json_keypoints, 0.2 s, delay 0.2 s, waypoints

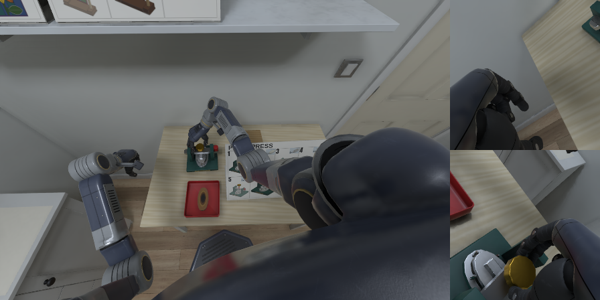R 561 -127 123, 0 0 -100, 4 100 0, 34, tips 14 22 124, 24 71 125, 6 71 125, -10 40 64, -21 39 58. L 530 159 193, -1 10 -99, -92 40 5, 23, tips 15 -21 124, 15 -73 125, 6 -44 74, -10 -40 66, -21 -39 60. Base. Head -27 57. Camera 98 -32 788, 49 -25 -84, -46 -89 0
{"right": {"points": [561.6, -126.8, 242.8, 559.9, -154.5, 122.9, 562.3, -100.0, 122.7], "thumb": [13.8, 22.0, 124.2], "index": [24.2, 71.5, 125.3], "middle": [6.0, 71.4, 124.5], "ring": [-10.1, 40.1, 64.4], "little": [-21.3, 39.4, 58.4]}, "left": {"points": [531.8, 146.7, 311.9, 510.7, 167.2, 193.6, 549.7, 150.3, 191.4], "thumb": [15.5, -20.8, 124.0], "index": [15.2, -73.2, 125.3], "middle": [6.1, -43.6, 74.0], "ring": [-9.7, -39.9, 65.8], "little": [-21.1, -39.0, 59.5]}, "base": [0.0, 0.0, 0.000], "head": [-0.472, 0.989]}

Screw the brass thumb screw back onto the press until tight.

{"right": {"points": [561.1, -126.8, 244.0, 544.7, -138.9, 124.1, 576.1, -114.9, 123.9], "thumb": [18.9, 53.5, 114.1], "index": [22.2, 54.5, 121.3], "middle": [6.0, 56.4, 120.4], "ring": [-10.1, 40.1, 60.1], "little": [-21.1, 39.9, 54.8]}, "left": {"points": [530.7, 146.3, 312.7, 509.7, 167.2, 194.5, 548.6, 150.9, 192.2], "thumb": [15.6, -20.7, 124.0], "index": [15.1, -72.2, 125.3], "middle": [6.0, -43.9, 73.7], "ring": [-9.8, -40.8, 65.3], "little": [-20.8, -39.0, 59.6]}, "head": [-0.468, 0.982]}
